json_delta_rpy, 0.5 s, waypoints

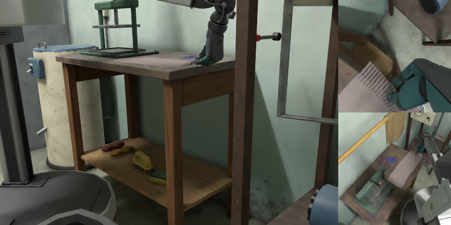R 676 7 824, -60 62 -51, 36 -36 -86, 0, tips 15 41 123, 21 59 122, 3 51 124, -13 47 120, -27 55 107. Camera 605 -1204 978, -4 96 -28, 100 4 -3

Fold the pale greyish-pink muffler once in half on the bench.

{"arm": {"position": {"x": 34.3, "y": -34.4, "z": 17.2}, "rotation": {"roll": -8.2, "pitch": -8.1, "yaw": 0.6}, "thumb": {"thumb_x": -0.1, "thumb_y": 3.3, "thumb_z": -1.3}, "index": {"index_x": 0.0, "index_y": -5.4, "index_z": -1.3}, "middle": {"middle_x": 0.5, "middle_y": -3.8, "middle_z": -1.6}, "ring": {"ring_x": 0.0, "ring_y": -0.1, "ring_z": 0.0}, "little": {"little_x": 0.0, "little_y": 4.1, "little_z": 1.0}}}
